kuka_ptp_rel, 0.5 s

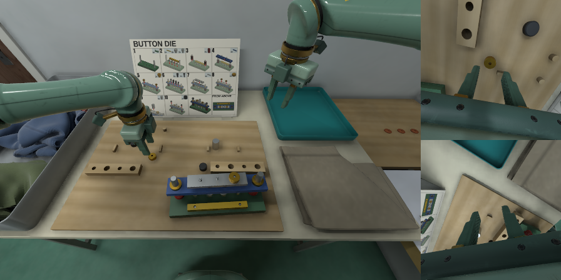R joints 119 32 -109 80 -104 101 -119, 579 -201 198, 0 0 -100, -74 -67 0, 39. L joints 98 43 -98 103 116 -98 0, 499 200 78, 0 0 -100, 100 -1 0, 40. Torso joints 267. Base. Head 0 50. Camera 173 0 498, 64 0 -77, 0 -100 0

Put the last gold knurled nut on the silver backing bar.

L: PTP_REL {A1 -1.81, A2 -0.18, A3 -0.75, A4 -0.41, A5 -2.53, A6 2.11, A7 3.50}
